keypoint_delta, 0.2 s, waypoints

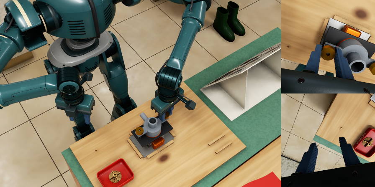R -201 920 559, 0 100 0, 98 0 -22, 44. L 92 970 605, 0 100 0, -74 0 -68, 26. Base. Camera 1103, 0 81 58, 100 0 0

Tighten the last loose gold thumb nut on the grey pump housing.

R500500500 L500500499500500523502500478 B500500500
